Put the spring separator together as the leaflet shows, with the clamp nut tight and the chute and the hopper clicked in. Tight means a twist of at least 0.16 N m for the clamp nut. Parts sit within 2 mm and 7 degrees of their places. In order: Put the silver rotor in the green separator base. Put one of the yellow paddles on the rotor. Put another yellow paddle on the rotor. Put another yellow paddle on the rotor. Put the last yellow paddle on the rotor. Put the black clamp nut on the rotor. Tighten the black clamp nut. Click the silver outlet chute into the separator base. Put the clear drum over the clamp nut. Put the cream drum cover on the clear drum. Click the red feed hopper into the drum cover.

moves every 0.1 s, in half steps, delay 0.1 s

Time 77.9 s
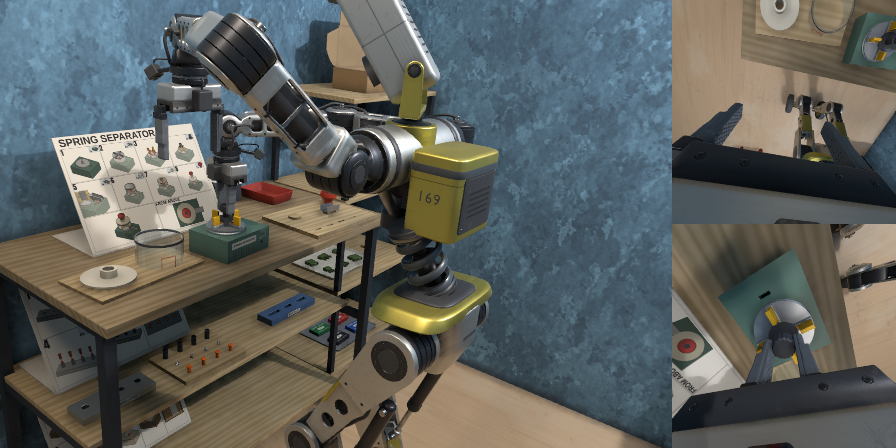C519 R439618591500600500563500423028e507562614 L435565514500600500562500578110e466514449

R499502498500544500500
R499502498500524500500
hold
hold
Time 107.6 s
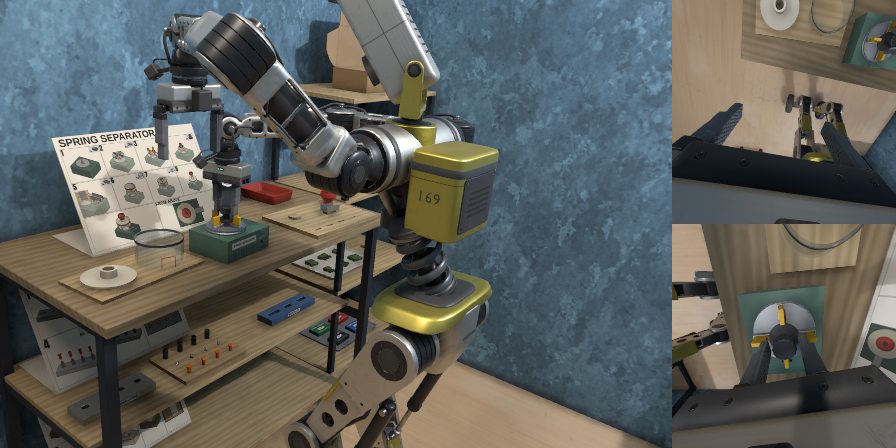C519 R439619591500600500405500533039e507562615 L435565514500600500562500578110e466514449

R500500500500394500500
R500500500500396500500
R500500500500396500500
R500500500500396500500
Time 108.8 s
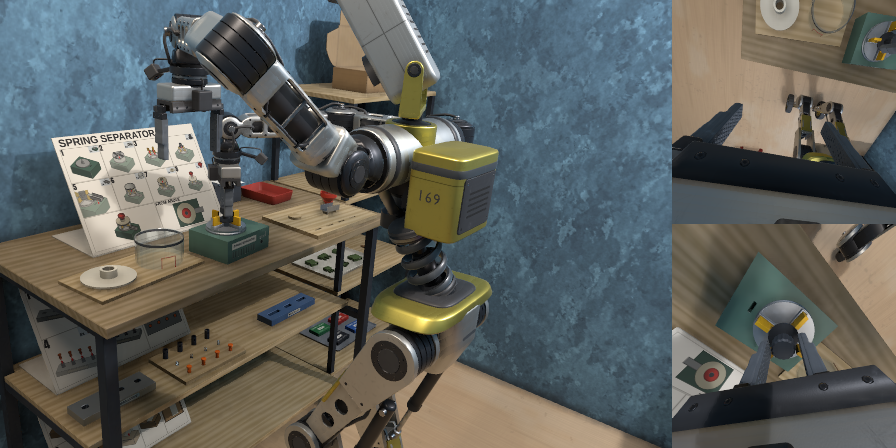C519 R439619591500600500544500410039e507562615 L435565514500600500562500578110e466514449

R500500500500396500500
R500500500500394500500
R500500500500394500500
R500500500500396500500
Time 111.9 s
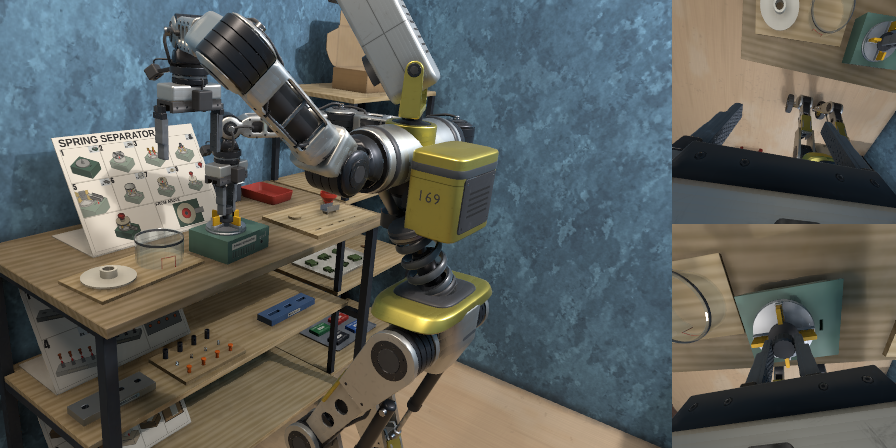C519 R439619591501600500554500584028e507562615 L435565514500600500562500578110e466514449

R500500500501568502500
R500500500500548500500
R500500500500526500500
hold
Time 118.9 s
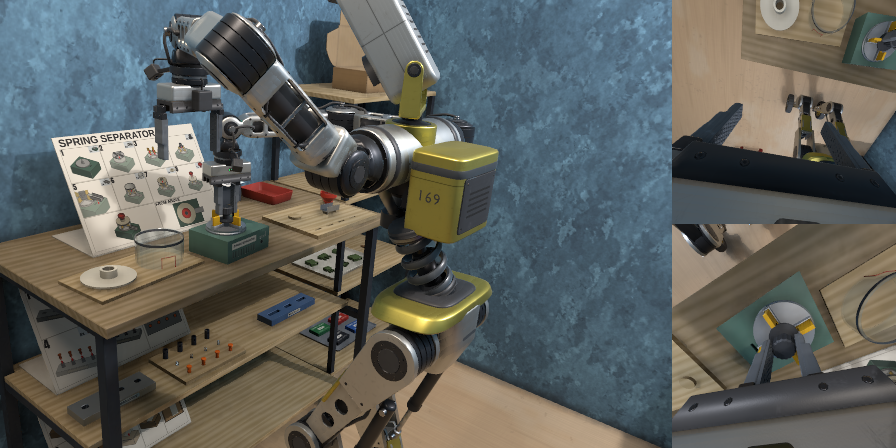C519 R439619591500600500422500437043e507561615 L435565514500600500562500578110e466514449

R500502500
hold
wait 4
R499502498
hold
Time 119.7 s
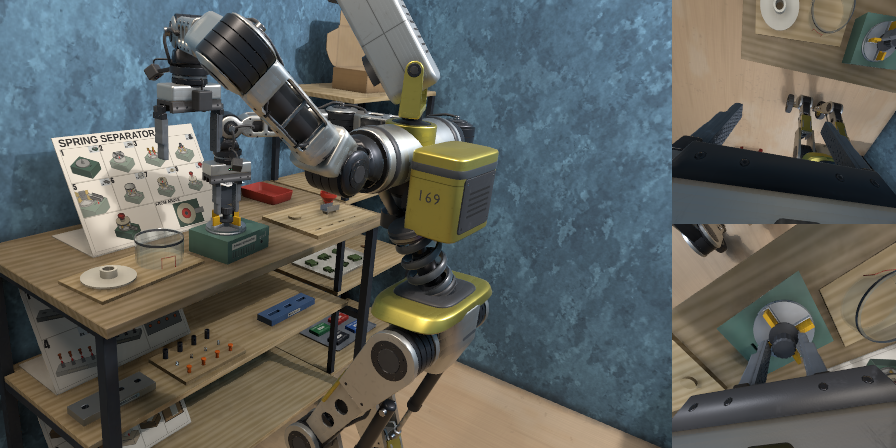C519 R439619591500600500422500438040e507561615 L435565514500600500562500578110e466514449

hold
hold
R501492502
R501482502500500500505
R504468505
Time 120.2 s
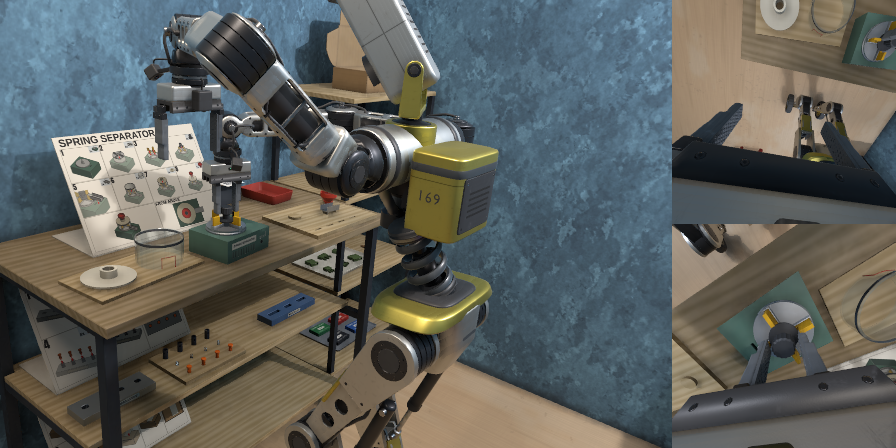C519 R439618591500600500422500438040e507561615 L435565514500600500562500578110e466514449

R510460509500498500500
R517466519500486500500
R523478529500474500500
R531482546500468500500
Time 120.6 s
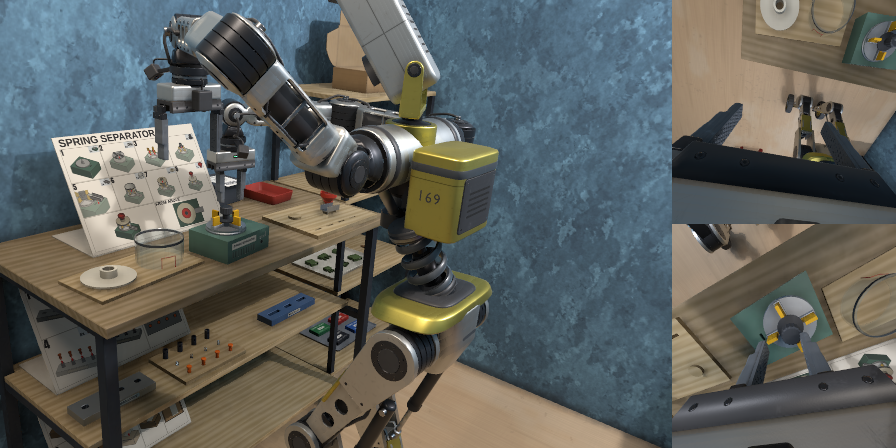C519 R442611594500600500426500432045e509557618 L435565514500600500562500578110e466514449

R539480555500466500500
R545486559499466498505
R544494557499466498500
R535500546500466500497
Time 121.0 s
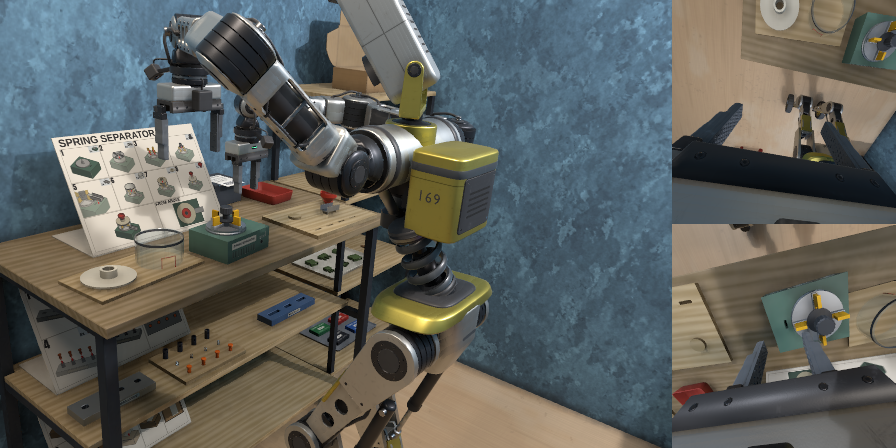C519 R450607606500600500446500416050e517555629 L435565514500600500562500578110e466514449

R528502534500466500500
R529504537500466500500
R534508549499466498500
R538508553499466498500
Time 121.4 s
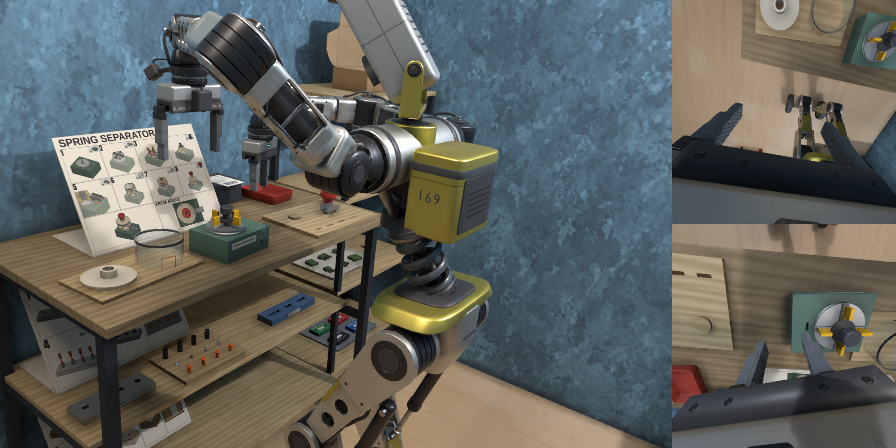C519 R458608616499600500473500404047e527556639 L435565514500600500562500578110e466514449

R543508553502466499500
R543506553502466499500
R543506555500466500500
R542508556500466500500
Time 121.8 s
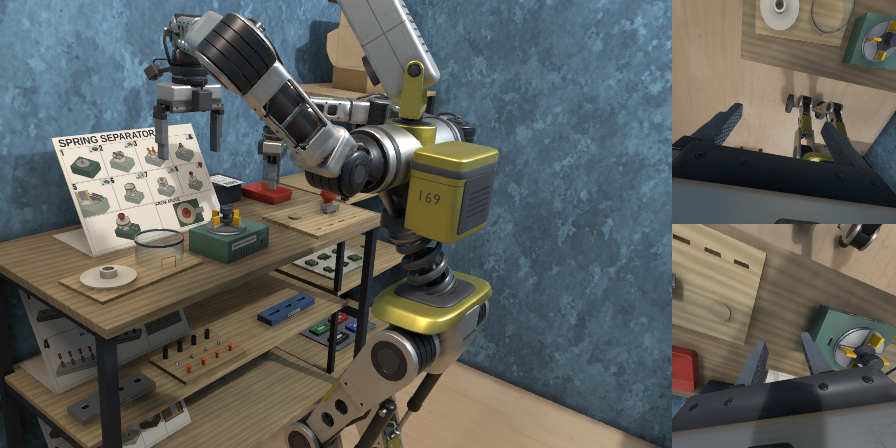C519 R466610626500600500495500400047e535557644 L435565514500600500562500578110e466514449

R541508554500466500504
R540508552500466500500
R541506554500466500500
R539506555499466498500
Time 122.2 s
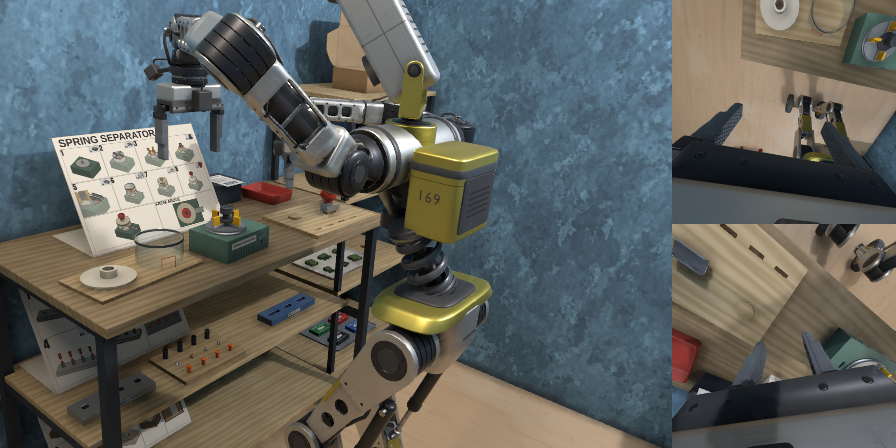C519 R476611640499600500524500403051e548559650 L435565514500600500562500578110e466514449

R539506555499466498500
R538506553500466500500
R538504553500466500500
R538506553502466499503
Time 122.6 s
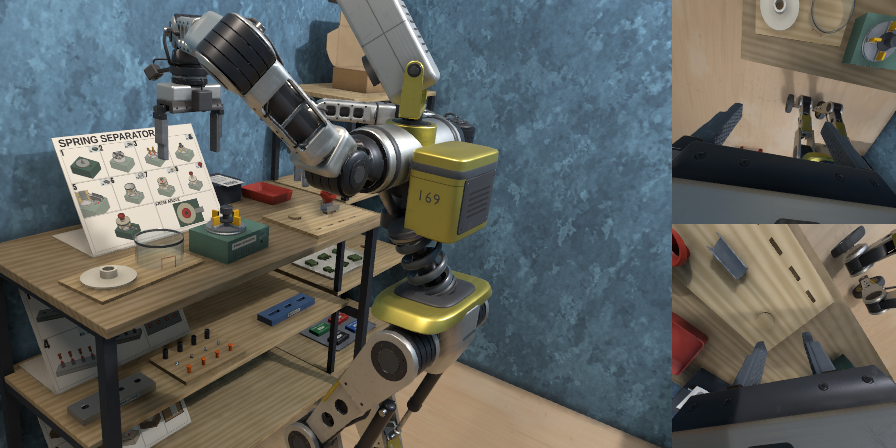C519 R484613650500600499545500411051e555559652 L435565514500600500562500578110e466514449

R540508552502466499500
R540510552500466500496
R537508551500466500500
R530508539500466500500
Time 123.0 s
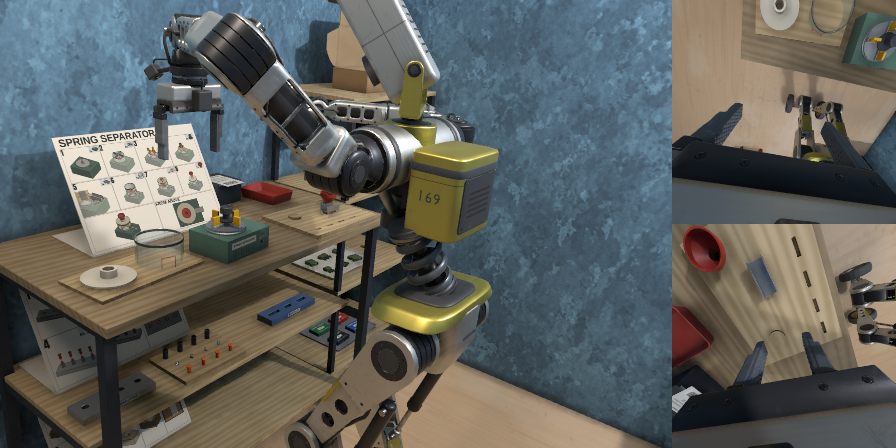C519 R493614663500600500569500428050e565561654 L435565514500600500562500578110e466514449

R520508526500468500500
R520516526500480500500
R526526530
R525540528
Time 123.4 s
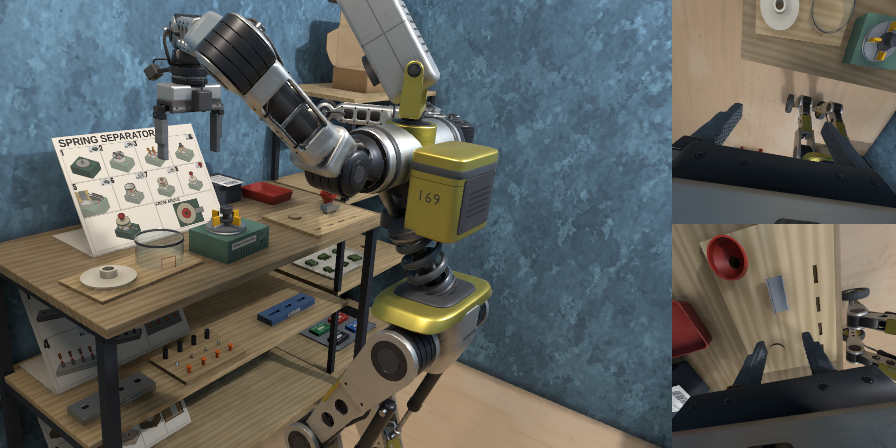C519 R499618669500600500579500439050e569562654 L435565514500600500562500578110e466514449

R518548523
R512550517
R510548513
R508536508
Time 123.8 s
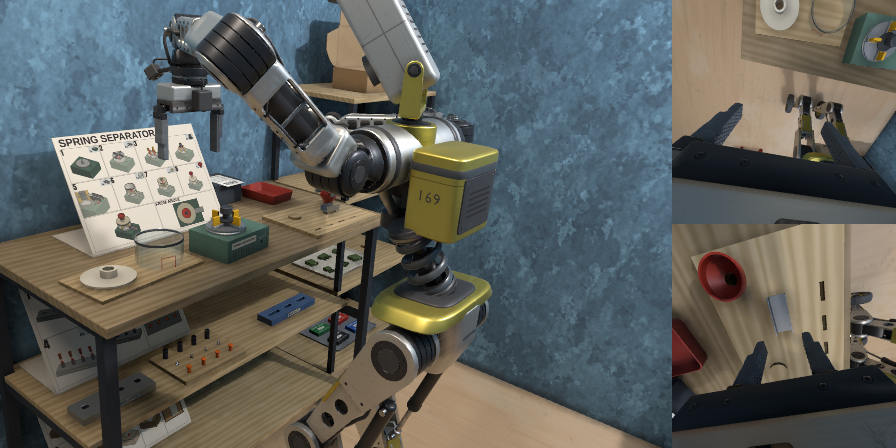C519 R502629673500600500579500439050e571566654 L435565514500600500562500578110e466514449

R504522505
R502510504
hold
hold
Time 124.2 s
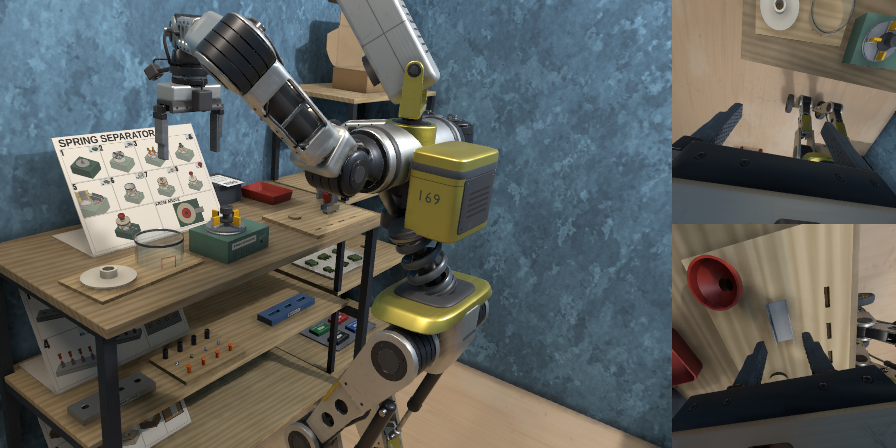C519 R502632674500600500579500439050e571567654 L435565514500600500562500578110e466514449

hold
R500516500500502500494
R502530499500502500493
R502534499
R500528500
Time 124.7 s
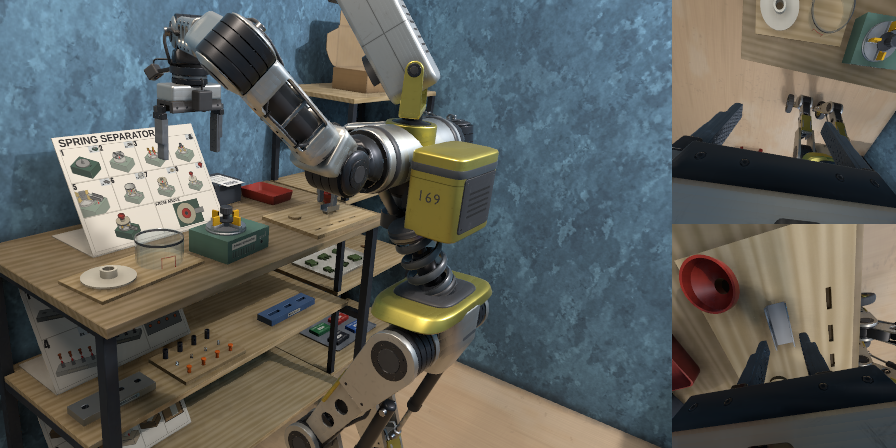C519 R503636674500600500579500438043e571569654 L435565514500600500562500578110e466514449

R497520499
R498512501
hold
hold
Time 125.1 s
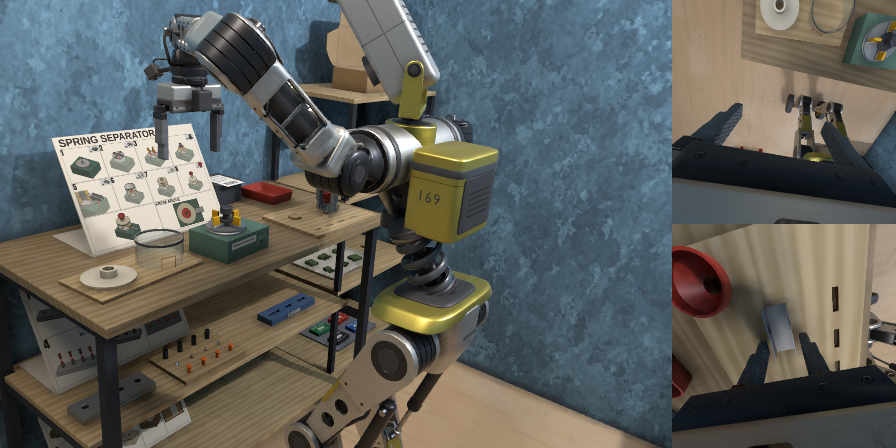C519 R502640674500600500579500438043e570570654 L435565514500600500562500578110e466514449

R500500500500500500460
R500500500500500500460
R500500500500500500465
hold
